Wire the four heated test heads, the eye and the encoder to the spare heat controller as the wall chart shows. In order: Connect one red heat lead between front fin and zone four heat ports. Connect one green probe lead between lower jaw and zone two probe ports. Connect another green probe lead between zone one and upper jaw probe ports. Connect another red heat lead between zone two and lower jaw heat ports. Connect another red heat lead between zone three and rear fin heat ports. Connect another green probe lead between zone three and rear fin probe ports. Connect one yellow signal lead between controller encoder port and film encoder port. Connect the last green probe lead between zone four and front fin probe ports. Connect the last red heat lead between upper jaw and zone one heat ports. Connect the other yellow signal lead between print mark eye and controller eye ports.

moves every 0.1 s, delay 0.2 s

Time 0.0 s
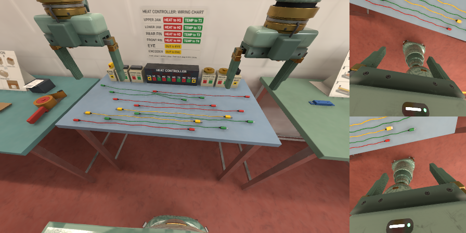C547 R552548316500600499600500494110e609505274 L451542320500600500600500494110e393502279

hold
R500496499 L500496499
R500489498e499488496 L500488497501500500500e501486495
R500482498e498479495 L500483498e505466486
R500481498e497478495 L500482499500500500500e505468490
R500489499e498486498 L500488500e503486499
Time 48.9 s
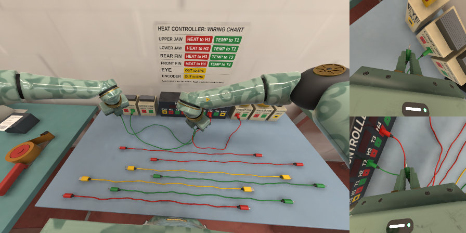C547 R530615336533590527565500424012e576537300 L429612356476591535582500557012e394532293

R477500515500481501500 L531501499500516499500
R477502515501481500500 L531502499500515500500
R477504515501481500500 L531504499500515500500
R477506515500481500500 L531505499500516500500
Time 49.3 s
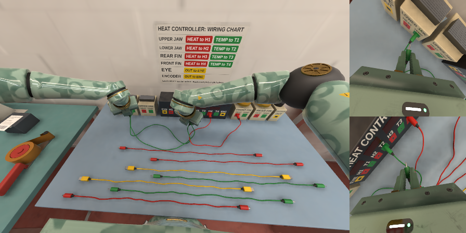C547 R519615343522591536586500449012e571537301 L444613356486591540594500533012e398532296

R478507515500481501500 L530507500500516499500
R480509515500481501500 L529510501500516499500
R482513515500481500500 L528513502501516499500
R484515514501481500500 L524516503501515500500
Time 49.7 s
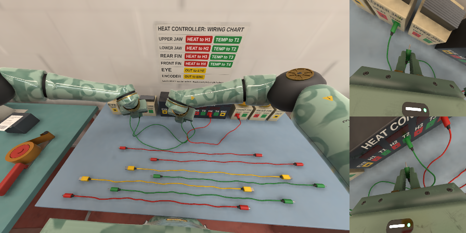C547 R511618349512591540596500472012e566541302 L456616356495591541599500513012e404535299

R489517511501485501500 L517518504500511500500
R493516509501490501500 L510517504500507500500
R497510505 L504510503
R499503501500499500500
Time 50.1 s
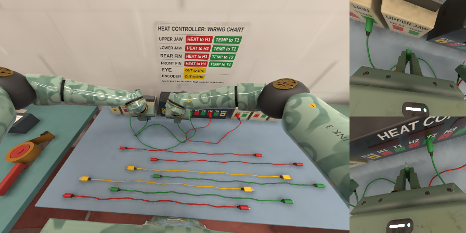C547 R505626355502591542600500494012e563547302 L463624358502591542600500495012e408540302

hold
L500499499
hold
hold
R501500500
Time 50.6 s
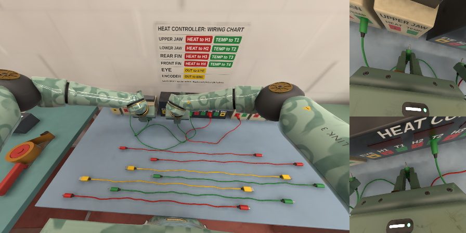C547 R505627355502591542600500495012e563547302 L464625358502591542600500495012e409540302

hold
L499500500
hold
hold
L500499499
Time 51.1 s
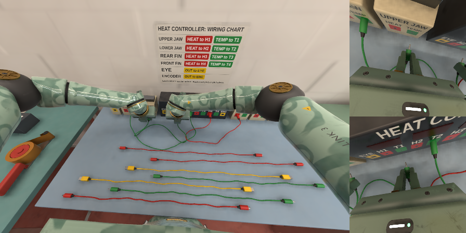C547 R505627355502591542600500495012e563547302 L463625358502591542600500495012e409540302

R499499504501500500500 L500499503500501500500
R498499512502500500500 L500499511499501500500
R498500516502501500500 L501500514498501500500
R500500515 L501500513
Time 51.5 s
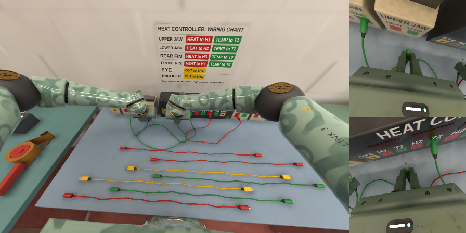C547 R505627357502590543600500495012e562548302 L463625360502591542600500494012e409541303

R500499511501500500500 L501499511
R501498508 L501499509501500500500
R500499508501500500500 L500499508502500500500
R500500510502500500500 L500499509
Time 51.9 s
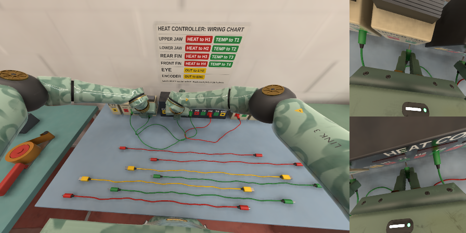C547 R505627363503590544600500494012e559549301 L464625366503591541600500494012e412542304

R501499512 L500500512
R502499514 L501500514
R502499513 L500500512502500500500
L500500511
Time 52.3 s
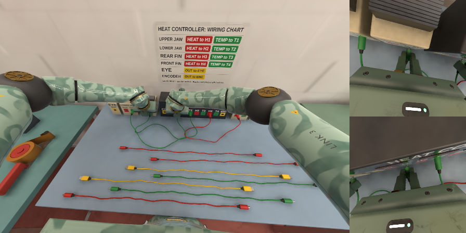C547 R505627366503590544600500494012e557551302 L464625369503591540600500493012e414543305

R501499505 L500500504
R501499499501500500500 L500500500501500500500
R501499497 L499500497500500500500
R501499497
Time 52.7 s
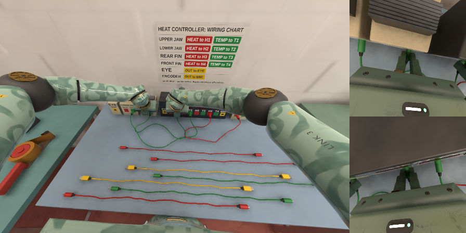C547 R505627367503590544600500494012e557550302 L464625369503591541600500493012e414542305

hold
L500500498
hold
R501499497499500500511 L500500498500500500511
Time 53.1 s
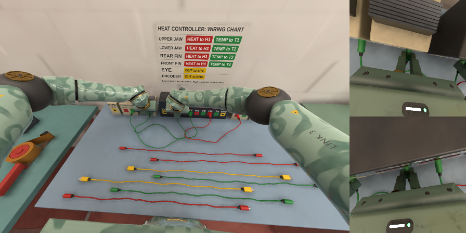C547 R505627366502589545600500494012e558550301 L464625369503591541600500493012e413542304

hold
L500499498
hold
R500495500 L500495499
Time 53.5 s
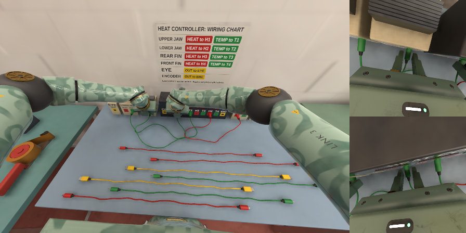C547 R505627366502590544600500494023e558550301 L464625368503591541600500493023e413542304

R500487498 L500486499
R505479493501502500500e513487501 L499479495500497500500
R513473485500504500500 L497475490500493500500
R523475479500509500507 L495477486500488500507
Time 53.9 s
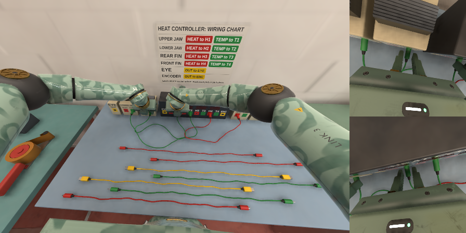C547 R506622364503589545600500493023e561547302 L464620367502591541600500495023e412539303

R531481476500515500500 L493482483500484500500
R537488475499518500500 L491487481499482500500
R540492474499519500500 L489489480499482500500
R542495474499519500500 L488492479500481501500
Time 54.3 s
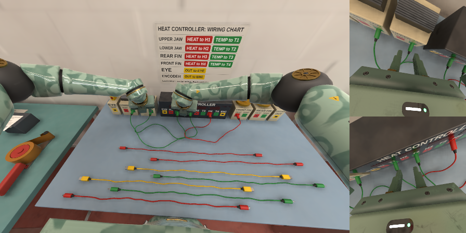C547 R520613354512589543596501471030e573538301 L460612359492591541598499520030e409533302

R542497475499520500500 L488495478500481501500
R542499476499520500500 L488496478499481500500
R542500476499519500500e530499490 L487498478499481500500
R542501475499519500500e529500489 L487500478500481500500
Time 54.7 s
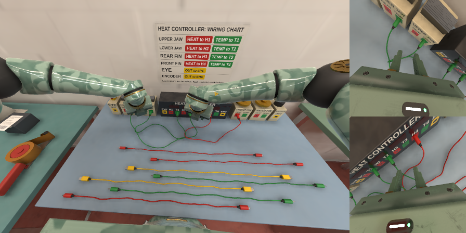C547 R536612345522590539586501449030e585533298 L455609351482591537590500543030e407529301

R542503475499520500500 L488501477500481500500
R542503476499520500500 L487502477499482500500
R542504475499520500500 L487504477499482501500
R542505475499519500500 L487505478499481501500
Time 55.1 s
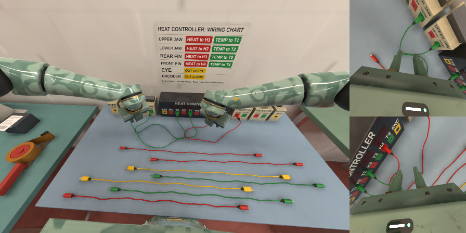C547 R554612335531590531568501427030e598533293 L450610342473591531574500567030e405529300

R542506476499519500500 L488506478500481500500
R542507476499519500500 L488506478500481500500
R541507476499519500500 L488507478499481500500
R540508475499520500500 L488509478499481500500
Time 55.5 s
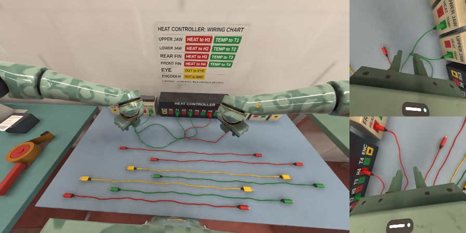C547 R571615324538590520545501411030e610534285 L444613332465591522553500585030e403530299

R539509476500520500500 L488510478500482500500
R539511476500519500500 L488511479500481501500
R539513476499519500500 L490512479499481501500
R535513479499517500500 L492512482500483500500
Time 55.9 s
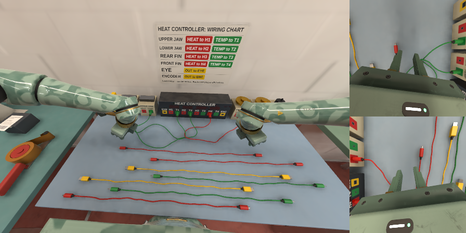C547 R591620313542591507514501401030e621537275 L439618322459591510523500597030e401534298

R527512483500514500500 L493511487500486500500
R517509489500509500500 L495508492500491500500
R508504495 L498504496500496500500
R502501499
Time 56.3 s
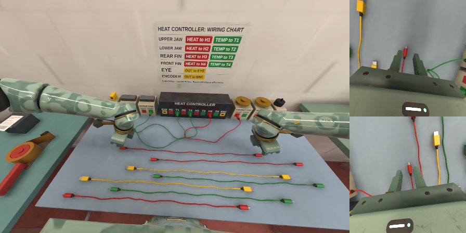C547 R600624307542591499497500400030e627540267 L436622317458591503506500600030e399538297

hold
hold
hold
R498510500500501500497 L499512499500500500497
R497521501 L497524499500501500497
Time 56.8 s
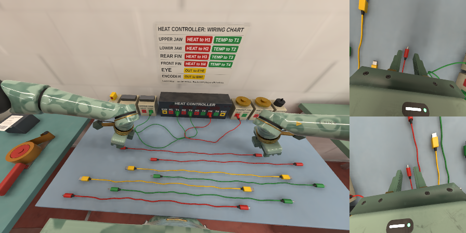C547 R601625307542591498496500400030e627540267 L436622317458591503506499600029e399538297

R498524501500501500500 L497526500
R500520500 L499520500
R500513499 L501512499
R500506500 L500506499
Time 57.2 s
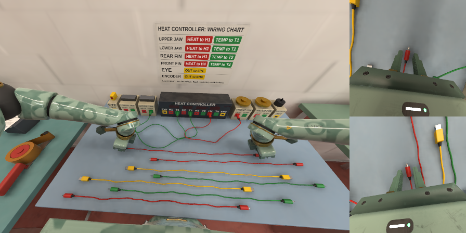C547 R600634307542591497494500400027e625545269 L436632317457590503507500600027e400544297

hold
hold
hold
R500500499500500500473 L501500500500500500473
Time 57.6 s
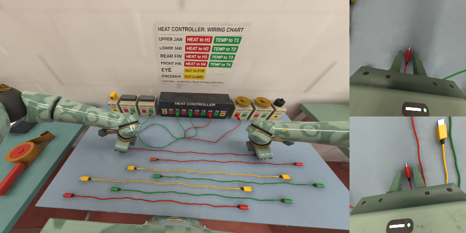C547 R600635307542591498495500400027e624546270 L435633317458591503507500600027e400545298

hold
hold
hold
R498493501500499500500 L499494500500502500500
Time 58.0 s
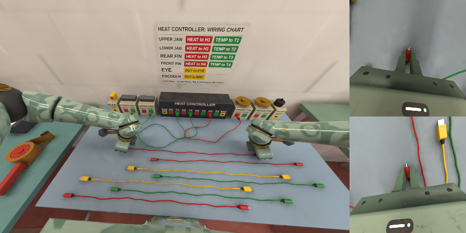C547 R600635307542591498495500400012e624546270 L436633317458590503507500600012e401546298

R494481503500496500500 L499486502500505500500
R488472506500492500500 L499480504500509500500
R480471510500487500500 L498478506500514500500
R473476514500483500500 L498478508500517500500
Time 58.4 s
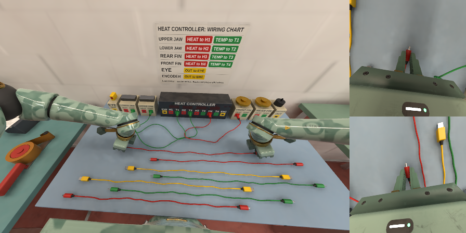C547 R597627309542591502503500400012e624542270 L435627318458591507517500599012e399542297

R469480516500482500500 L497480511500518500500
R467484518500482500500 L496482514500517500500
R466487518500482500500 L495483515500517501500
R465489518500482500500 L494485517501517501500
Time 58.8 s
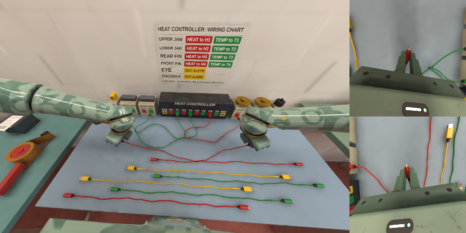C547 R583619316540591512530500405012e619537277 L434619323462591517541500591012e396534295

R464491518500482500500 L495487518501517500500
R464493519500482500500 L494489519500517500500
R464495519500482500500 L493491520500518500500
R464496519501482500500 L494493521501518500500
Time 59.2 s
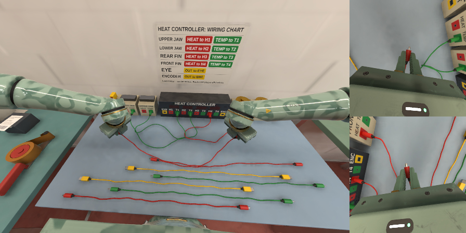C547 R568616325536591522554499416012e609534285 L431614331467591526564500577012e393530292

R464496519501482500500 L494495521501517500500
R464497519500482500500 L494497522501517500500
R464499519500482501500 L494499521501517500500
R463501519500482501500 L494501521501517500500
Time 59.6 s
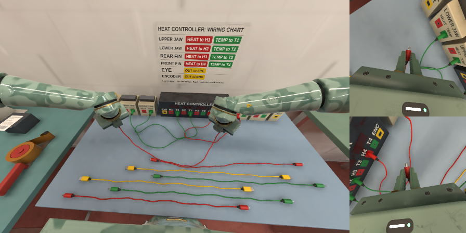C547 R552615333529591531575499433012e599533292 L429613341476591534581500558012e389529288

R464501519500482500500 L494502520500517501500
R464503519501482500500e478509510 L494504520500517501500
R464504519501482501500 L495505520501517500500e494510496
R465506520500482501500 L496507519501517500500e494512496
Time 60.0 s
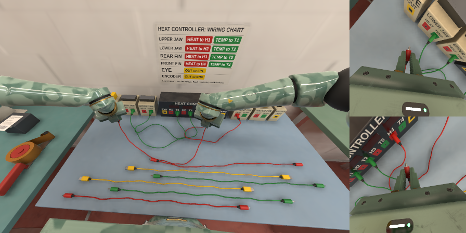C547 R536616341519591538590499456012e589535297 L426614350485591539594501535012e387530287

R466507520500482500500 L496509518501517500500e496512498
R466510520501482500500 L497512517500518500500e500509501
R468514520501482501500 L498515515500518500500
R474516519501484501500 L500515513500515500500
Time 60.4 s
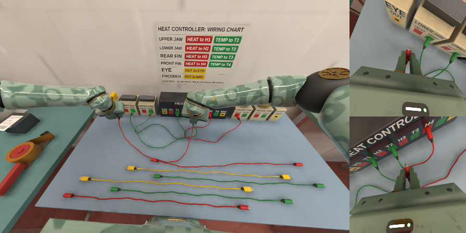C547 R523619349510591541597499478012e579540300 L425618357494591542599500513012e386534286

R483520514500490500500 L500516509500511500500
R491516510500495500500 L500511506501507500500
L500505502
R501501500
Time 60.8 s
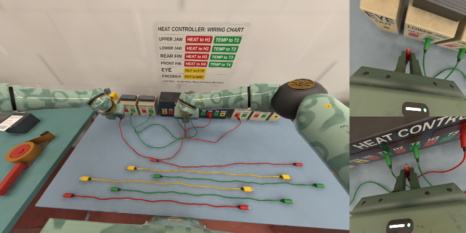C547 R515627356503591542600500494012e571546301 L425625362502590543600500495012e387538288

hold
hold
R500500500
R500500501 L500500501499500500500
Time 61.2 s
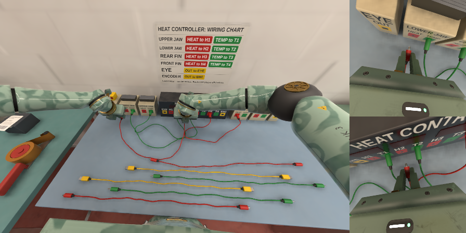C547 R515627356502591542600500494012e571547301 L425625362502590543600500495012e387539288

R499499507 L502500507
R499499514 L504500513499501500500
R500500515 L503500514
R500500512 L502500512
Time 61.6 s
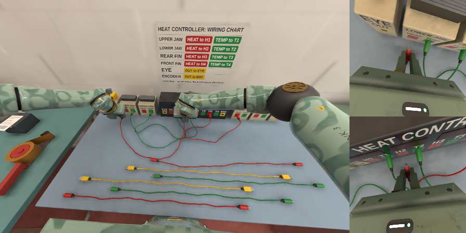C547 R515627360503591541600500494012e569548301 L426625366502591541600500494012e390539290

R500498510501499500500 L501499509
R500498509 L501499508
R501499508502500500500 L500499507501500500500
R501500509 L500500509
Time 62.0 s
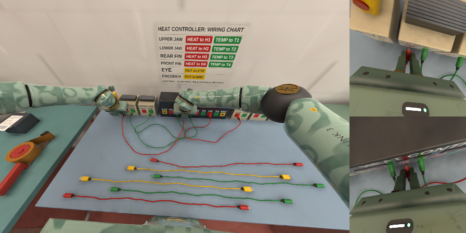C547 R515627364502591542600500495012e567549302 L426625369502591541600500494012e393540293

R502500511502500500500 L501500511
R502499513 L501500512502500500500
L500500512
R501500509 L500500510
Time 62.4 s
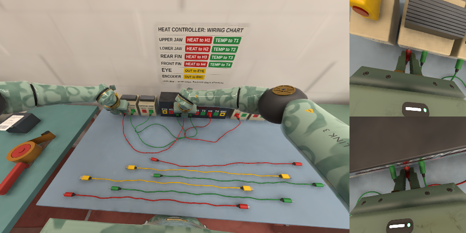C547 R515627367502591542600500495012e566550302 L427625372502591541600500494012e394541295

R501500503 L500500504501500500500
R501500499501500500500 L500500498
R501500498 L500500497
L500500498500500500500
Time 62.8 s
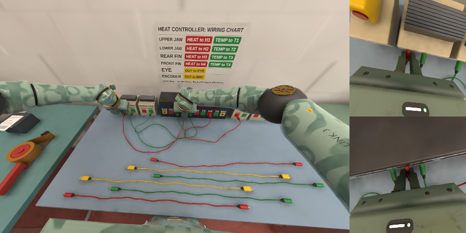C547 R515627365502591542600500495012e567549301 L426625371503591542600500494012e394540293

hold
hold
R502500499500500500511 L500499492
R502500500 L500499487
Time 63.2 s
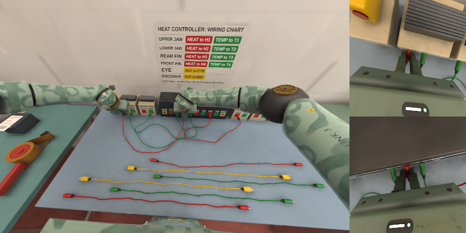C547 R515627365502590543600500495012e567549301 L426625371503591542600500494012e393540293

L500499484
L500498484
hold
L500500498
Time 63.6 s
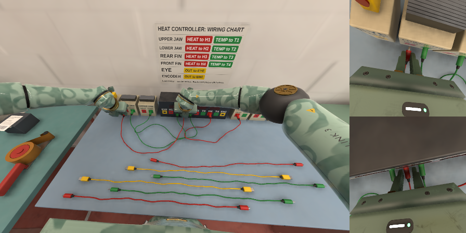C547 R515627366502590543600500495023e567549302 L426625366502591542600500494012e391539291

L500500500
hold
hold
hold
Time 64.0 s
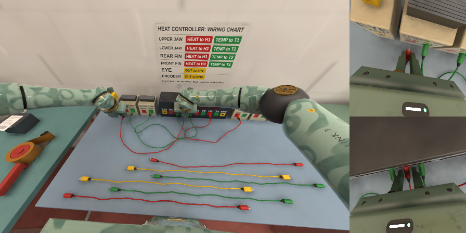C547 R515627366502590543600500495023e567549301 L426625366502591541600500494012e390539291

L500498504
L501497508499500500500
L501498509
L501499508501500500500
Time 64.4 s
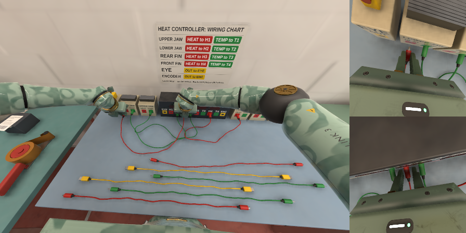C547 R515627366502590543600500495023e567549301 L426624367503591541600500494012e391539292

L500500508
L500499509
L501498511502500500500
L501498513
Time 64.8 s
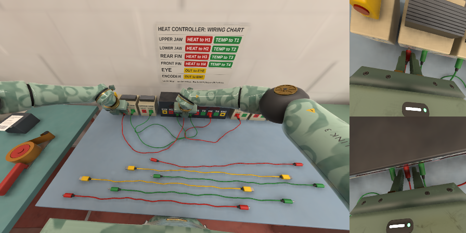C547 R515627366502590543600500495023e567549302 L427625370503591540600500494012e393540294

L501498512
L500498507
L500498502
L500498497501500500500
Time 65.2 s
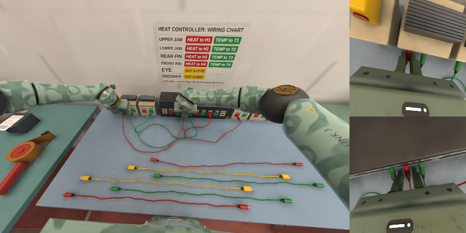C547 R515627366502590543600500495023e567549302 L427625372502591540600500494012e395541295

L500498496
hold
hold
hold
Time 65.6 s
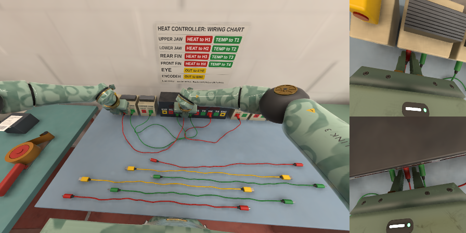C547 R515627365502590543600500495023e567549301 L426625371502591541600500494012e394540293

L501498497500500500511
hold
hold
hold
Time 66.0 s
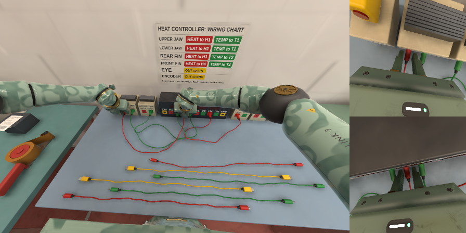C547 R515627366502590543600500495023e567549301 L427624371502591541600500494023e393540293

L500498500
L500491499
R501497498500501500500 L499482497
R504488492500504500500 L498477492500496500500
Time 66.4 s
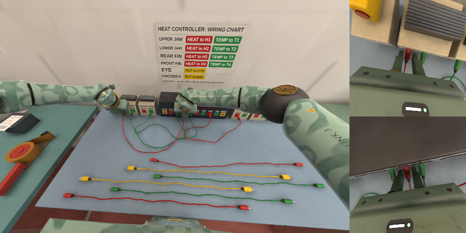C547 R515627365502590543600500495023e567549301 L427623370502591541600500494023e393539293

R509478485500508500507 L497477488500492500507
R515476480500513500500 L496479484500488500500
R519481478499517500500 L494483482500485500500
R522486477499519500500 L494487480500484500500e490495490
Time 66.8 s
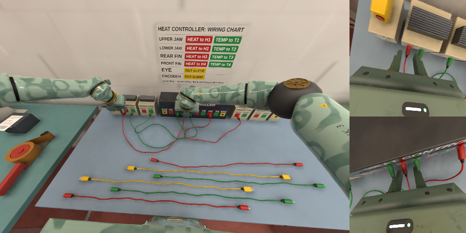C547 R520619359508590542598501481030e572543301 L425613365497591541600500508030e389533289

R524489476499519500500 L492490479500483500500e489498489
R525491476500519500500 L492491478500483500500
R525493476500520500500 L492493477500484500500
R526495476499520500500e516495496 L492496476500484500500
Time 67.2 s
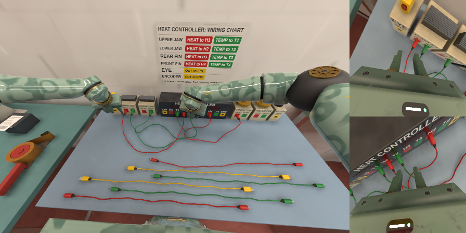C547 R530615350519590539589501454030e579537300 L422609356487591540595500532030e385532285

R526496475499519499500e515496496 L491498476500483500500
R526497475499519499500 L491499476499483500500
R526497476499520500500 L492500476499484500500
R527499476500520500500 L491502476500484500500
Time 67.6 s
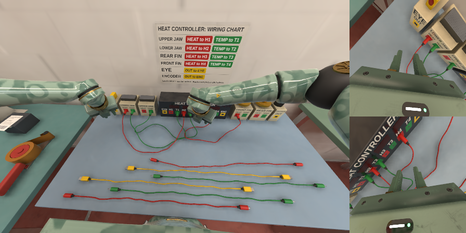C547 R539613340528590532575500434030e585534298 L418608346479591536585499552030e381530281

R527501475500519500500 L491503476500483501500
R526502475499519500500 L492504476499483501500
R526502476499519500500 L492504476499483500500
R526503476499519500500 L492506476500484500500
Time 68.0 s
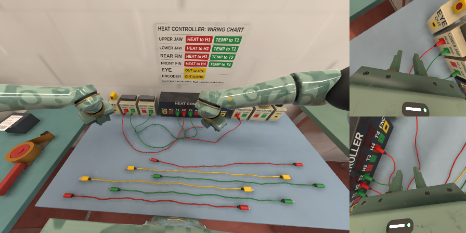C547 R552613329536591522550501414030e593533295 L414609335469591528568500574030e379531279

R525504475500519500500 L492507476500484500500
R525506476500519499500 L492508477500484500500
R525507477499519499500 L492509477500483500500
R524509477499519500500 L492511478500483500500
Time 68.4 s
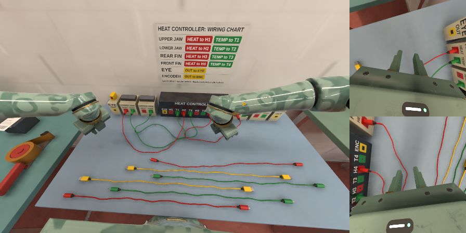C547 R562615319541591511524500403030e601534291 L411613325463591521548500588030e377533276

R522511477500518500500 L493512480500484500500
R518511481500515500500 L495512483499487500500
R513510487500512500500 L497510487499490500500
R507506493500507500500 L498506493500494500500
